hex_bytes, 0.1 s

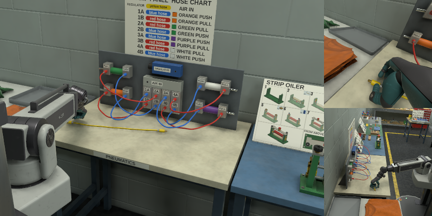R -427 702 1507, -41 91 3, 20 5 98, 6, tips 18 30 104, 18 66 105, 7 36 86, -8 31 78, -18 33 70. Base. Camera 719, 2 38 93, 100 -4 0

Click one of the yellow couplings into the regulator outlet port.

7DC80F849800800800F02800800800800800800800800800800800800800800800800800800
